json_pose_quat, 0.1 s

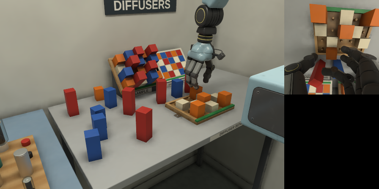R 626 -183 961, 8 2 -100, 0 100 2, 71, tips 0 -56 176, 30 37 178, 0 38 178, -30 -17 149. Base. Camera 22 512 1286, 77 -50 -40, -55 -83 -2
{"arm": {"position": [0.626, -0.183, 0.961], "rotation": [0.039, -0.001, 0.999, 0.010], "gripper": 0.071, "thumb": [0.000, -0.056, 0.176], "index": [0.030, 0.037, 0.178], "middle": [0.000, 0.038, 0.178], "ring": [-0.030, -0.017, 0.149]}, "base": [0.000, 0.000, 0.000]}

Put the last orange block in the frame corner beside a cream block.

{"arm": {"position": [0.629, -0.176, 0.991], "rotation": [0.039, 0.003, 0.999, 0.009], "index": [0.030, 0.036, 0.178], "ring": [-0.030, -0.018, 0.149]}}
